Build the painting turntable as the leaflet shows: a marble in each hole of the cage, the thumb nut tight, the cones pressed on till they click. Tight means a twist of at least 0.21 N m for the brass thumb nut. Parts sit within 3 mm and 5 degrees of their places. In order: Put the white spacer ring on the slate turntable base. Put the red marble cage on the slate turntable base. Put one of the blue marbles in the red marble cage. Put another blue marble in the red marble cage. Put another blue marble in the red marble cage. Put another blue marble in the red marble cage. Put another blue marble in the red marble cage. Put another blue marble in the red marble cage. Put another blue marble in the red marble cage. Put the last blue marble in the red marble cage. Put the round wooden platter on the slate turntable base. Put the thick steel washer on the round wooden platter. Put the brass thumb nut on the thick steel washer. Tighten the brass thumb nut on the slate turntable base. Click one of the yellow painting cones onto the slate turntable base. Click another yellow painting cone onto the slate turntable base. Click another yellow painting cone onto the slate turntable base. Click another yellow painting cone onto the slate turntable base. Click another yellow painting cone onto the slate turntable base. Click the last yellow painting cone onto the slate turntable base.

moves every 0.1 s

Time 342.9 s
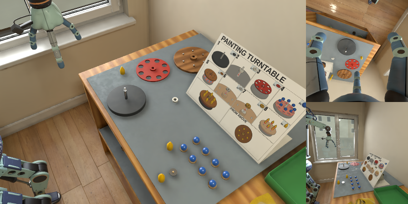C549 R419621413500600500467500594142t500418647i571541647m429541647e343537377

hold
R501496500
R501488500e500489500
R501480500500500499500e500478500
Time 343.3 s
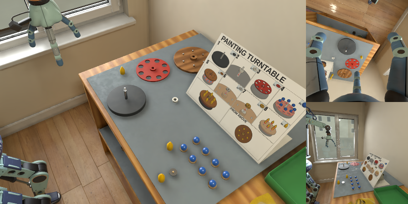C549 R418617413501600500467500594142t500418647i571541647m429541647e342536377

R503476501e500472500
R502483501e502476501
R499491500500500501500e502483501
R497497499500500501500
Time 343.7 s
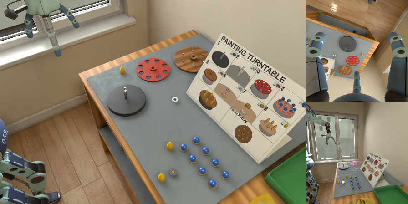C549 R419610414501600500467500594142t500418647i571541647m429541647e343525377

R497502499
hold
hold
hold
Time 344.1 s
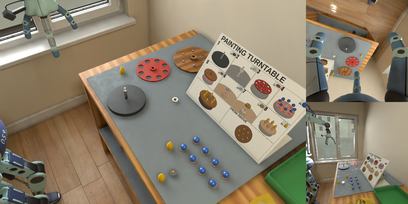C549 R418611413500600500467500594142t500418647i571541647m429541647e343526377

hold
hold
hold
hold
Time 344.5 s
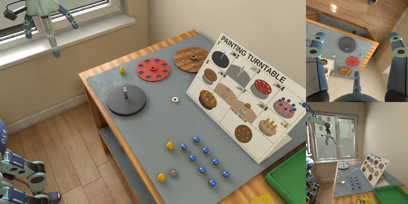C549 R418611413500600500467500594142t500418647i571541647m429541647e343525377

hold
hold
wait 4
B503497502
B508492504
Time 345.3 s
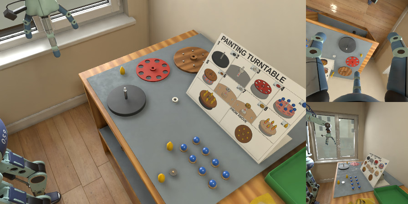C549 R419611413500600500467500594142t500418647i571541647m429541647e343525377

B513486507
B517481510
B522477512
B526473514
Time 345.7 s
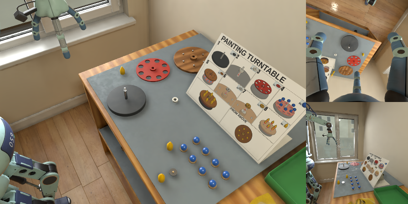C549 R427611411500600500464500593142t500418647i571541647m429541647e352525372

B529470516
B531467517
B532466517
B534464519
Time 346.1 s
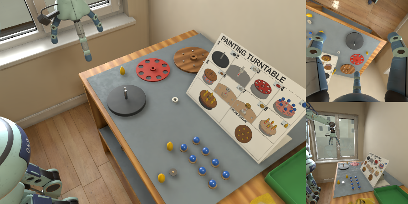C549 R440611408500600500460500592142t500418647i571541647m429541647e370525365

B535464519
B533466518
B531467517
B530469517
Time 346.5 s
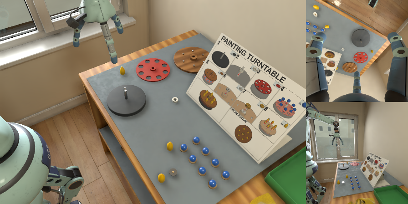C549 R458611404500600500455500589142t500418647i571541647m429541647e389525358

B527472515
B523475513
B519479511
B514485508
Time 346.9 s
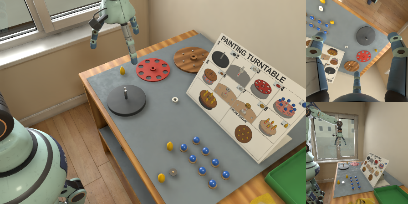C549 R472611402500600500451500587142t500418647i571541647m429541647e403525353

B510490505
hold
hold
hold
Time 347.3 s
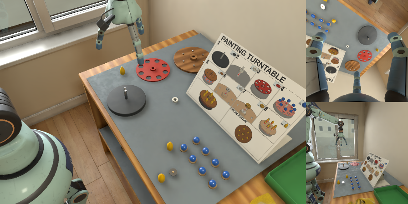C549 R475611402500600500450500587142t500418647i571541647m429541647e407525353

hold
hold
hold
hold
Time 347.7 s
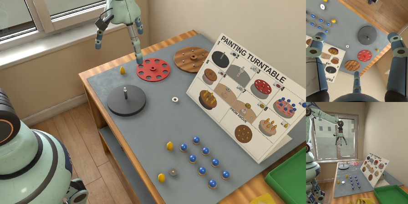C549 R474611402500600500450500587142t500418647i571541647m429541647e406525353

hold
R507514505t500508500i493496500m507496500
R516528510500499500500t500512500i490494500m510494500
R523539514t500511500i490495500m510495500
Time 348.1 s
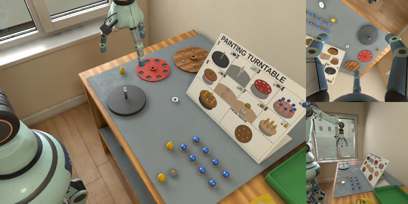C549 R477617404500600500449500586132t500426647i564537647m436537647e411527356

R526542517500498500500t500508499i491495499m509495499
R526543517t500506500i491495500m509495500
R527544517501498499500t500505500i491494500m509494500
R528543516501498499500t500506500i490494500m510494500
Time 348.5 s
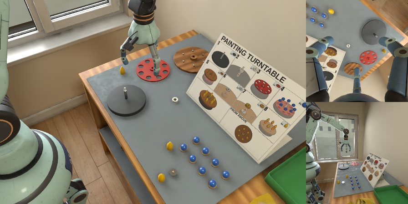C549 R489635411499600500447500585109t500435647i553531647m447531647e426533366

R529544516500498499500t500507500i490494500m510494500
R528546516500498499500t500508500i490494500m510494500
R526547517501498499500t500508500i490494498m510494498
R525547516501498499500t500508500i490494494m510494494
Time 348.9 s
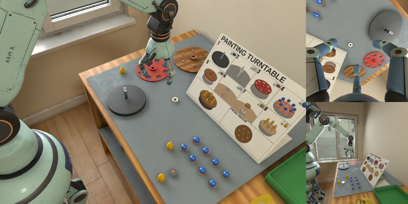C549 R500653417499600499445500583087t500443647i542524647m458524647e442545377

R525546516501498499500t500508500i490494490m510494490
R524547517501498499500t500508500i489494488m511494488
R524548517500498499500t500512494i490495492m510495492
R522547516500498499500t500512491i497498496m503498496
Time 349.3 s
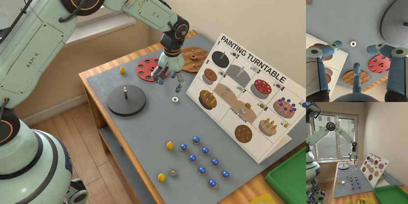C549 R512676425499600500442500581054t500456645i527515634m473515634e455561386

R520547515t500512488i498499499m502499499
R513540510501499499500t500511491i498499499m502499499
R507533506t500507498i496498498m504498498
R503519502t500503502i489494494m511494494
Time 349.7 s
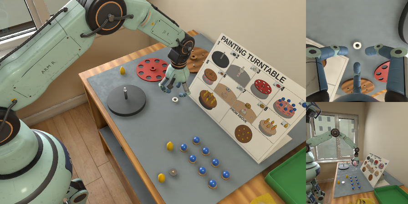C549 R518694429499600500441500580040t500471634i524514632m476514632e463576391

R500507501t500496502i500500501m501500500
Rt500499497i503501502m497501502
Rt500503497
R500501500i502501501
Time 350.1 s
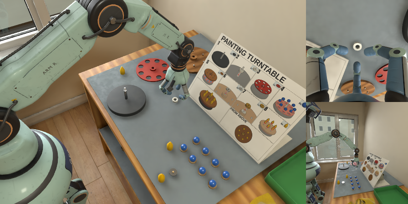C549 R518695430500600500441500580039t500471633i523513632m477513632e463577391

R500510501
R500519502
R501523502
R500522502
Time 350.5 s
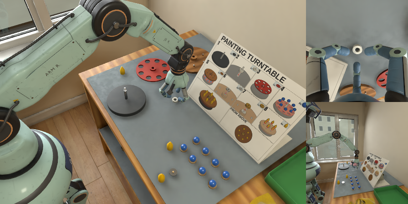C549 R519701430500600500441500580038t500473633i523513633m476513633e465582393

R500518501
R500513501
R500507500
hold
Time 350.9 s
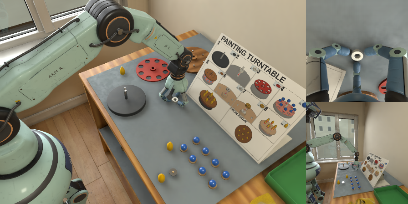C549 R519708431500600500441500580038t500473633i523513633m476513633e466587394

hold
Rt500505500i495498500m504498500
hold
Rt500505500i495497500m505498500
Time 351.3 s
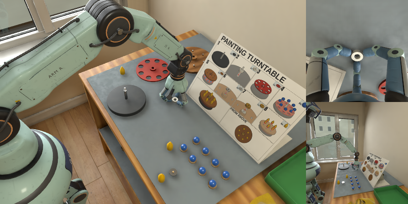C549 R518708431500600500441500580030t500478633i519512633m479512633e466586394

Rt500503500i496497500m505498500
Rt500503500i496497500m504498500
Rt500503500i495497500m504497500
Rt500504500i498499500m504497500
R500499500t500500498i498499498m502499498
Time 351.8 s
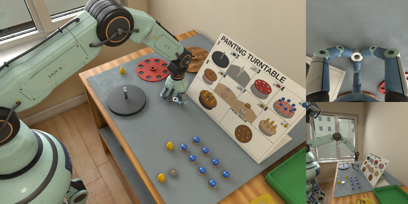C549 R518708431500600500441500580022t500481634i516509634m483509633e466586394

R500496500t500502497i495497496m505498496
R500490500
R499483500
R499480500i496498498m504498498
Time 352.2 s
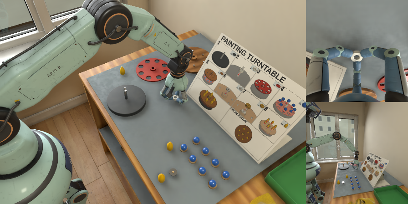C549 R518704431500600500441500580021t500481632i516508632m484509632e465583393

R500487500t500502499
hold
hold
hold
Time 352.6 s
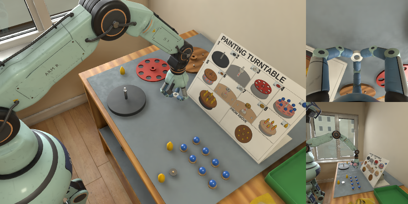C549 R518700431500600500441500580021t500481632i516508632m484509632e464581393

R489488500
R476477499
R463474499
R453478498
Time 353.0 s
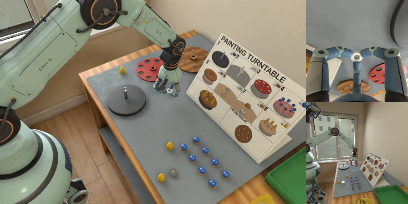C549 R509693430501600500441500580021t500481632i516508632m484509632e458570392

R449481499
R448483499
R448484499
R447486500
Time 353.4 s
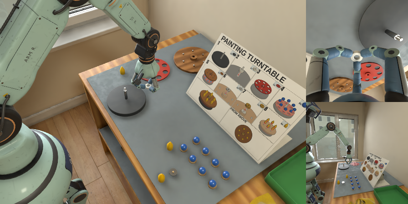C549 R489686430501600500441500580021t500481632i516508632m484509632e445556391

R448489500
R450492500
R466501500
R481509499
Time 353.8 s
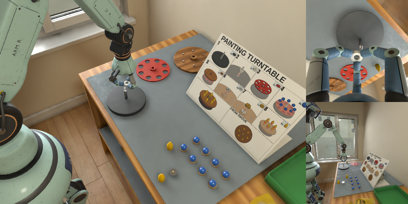C549 R466682431501600500441500580021t500481632i516508632m484509632e435548391

R492509500
hold
hold
hold
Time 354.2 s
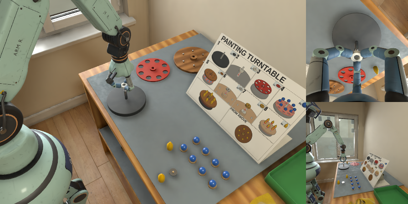C549 R464684431500600500441500580021t500481632i516508632m484509632e435549392

R501507501
R502513502
R502515502
R500515500
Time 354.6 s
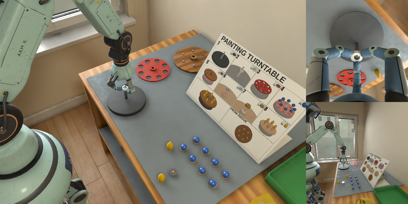C549 R465690431500600500441500580021t500481632i516508632m484509632e437552395

R500517500
R500521500
R501524501i495499498m503497498
R500525500
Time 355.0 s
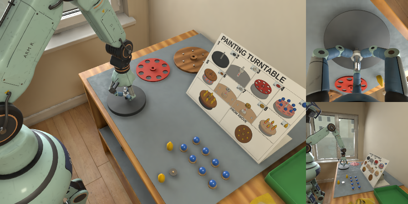C549 R465699431500600500441500580021t500480632i516508632m484509632e440558399

R500520500
R500514500
R500507500
hold
hold
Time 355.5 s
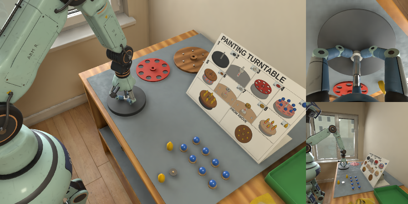C549 R465704431500600500441500580021t500480632i515509632m484508632e442563401

R500501500500498500500t500501500i498499499m502499499
Rt500500501i499500500m501500500
R500501500500499500500t500498500i502501500m498501500
Rt500495500i504502500m496502500
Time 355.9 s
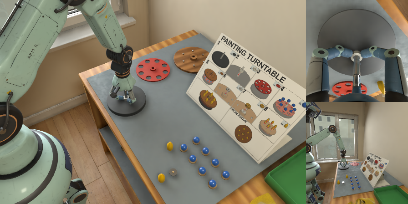C549 R465704431500600500439500579022t500480632i515509632m483508632e442563401

Rt500492501i508505500m494504500
R501498500t500491502i509505501m493505501
R500486500i509505501m494505501
R500473500t500498501i503502501m498502501
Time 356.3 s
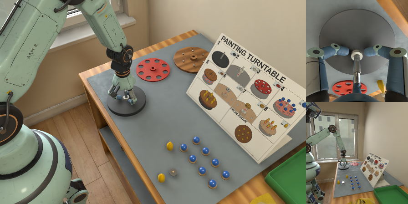C549 R465702431500600500439500579040t500471633i524514632m476513632e442561400

R499465500t500502499
R500464503i498499500
R507469517m501500500
R515478531500499501500i499500500
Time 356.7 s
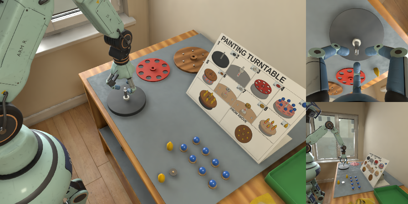C549 R466687434500600501439500579039t500473632i524514633m476514633e437552395

R520489541
R523497545t500499500i501500500m499500500
R525502547500499500500
R526505546i501500500
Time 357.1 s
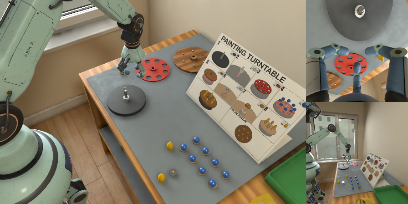C549 R476684453499600500438500578040t500472632i524514633m476514633e440561402

R526506544
R526506543
R526507543501499499500
R525510541
